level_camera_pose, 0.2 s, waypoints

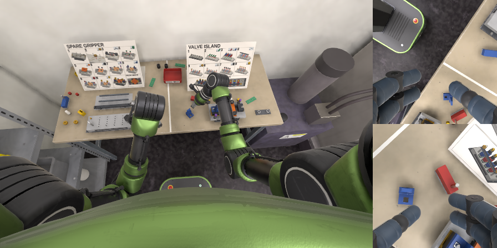R 63 788 488, -12 89 44, 63 -27 72, 32, tips 0 -25 146, 12 24 147, -12 24 147. L -139 617 281, 0 100 -1, -53 0 85, 32, tips 0 25 146, 12 -24 146, -12 -24 147. Base. Head -4 67. Camera 965, 0 92 39, 100 0 0
R516697372488589544563473572032t500500500i500500500m500500500 L465654320500600499447500585032t500500500i500500500m500500500 B500500500 E500500

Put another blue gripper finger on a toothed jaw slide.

R510699372491596527586494551033i500501500m500499500 Li500501500
